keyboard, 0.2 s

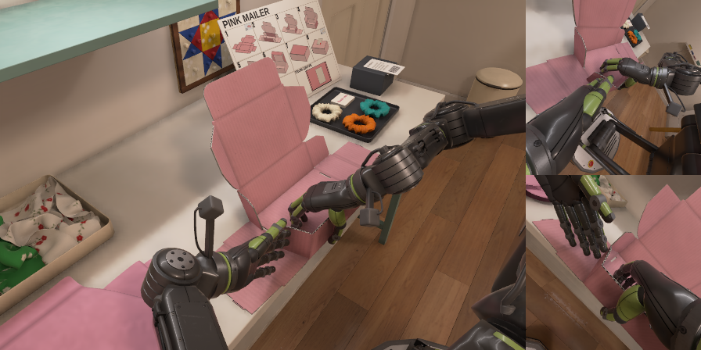R 109 581 518, -6 100 2, -92 -6 39, 57, tips 15 13 125, 21 84 125, 4 85 125, -12 79 121, -28 81 109. L 70 503 378, 97 25 -7, 5 -45 -89, 29, tips 55 -104 75, 26 -143 97, 5 -153 102, -18 -145 97, -40 -123 85. Base. Camera 596, 0 64 77, 100 0 0

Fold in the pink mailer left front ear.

R> x2 L> d1 w14 k1 e4
